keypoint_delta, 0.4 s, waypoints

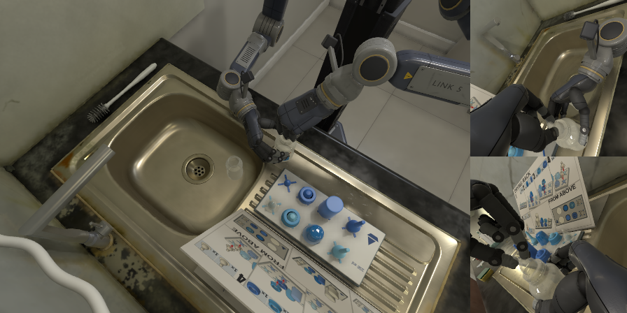R 116 622 310, 91 26 -32, -34 0 -94, 47, tips 15 13 124, 20 74 126, 4 76 125, -13 79 121, -28 74 109. L 111 549 317, 0 100 0, 97 0 23, 0, tips 15 -36 124, 17 -56 125, 7 -43 69, -10 -40 60, -21 -39 55. Base. Camera 835, -3 91 41, 100 4 0

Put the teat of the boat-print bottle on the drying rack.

R500500500496501487506501514t500523496i500484497m500492498r500498500l501499500 L499498500t501491497i501509497m500500496r500499497l500499497 B500500500
